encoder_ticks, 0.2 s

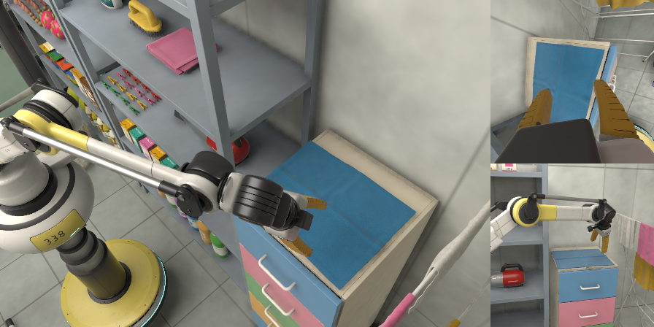R joints -24 59 96 26 74 0, 748 442 1148, 8 50 -86, 37 -82 -44, 85. Torso joints 215. Camera 1016 84 1927, -51 37 -78, 67 74 -8
1773,2716,3140,2344,2886,2046,85,215

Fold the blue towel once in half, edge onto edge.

1784,2718,3152,2367,2882,2118,82,215
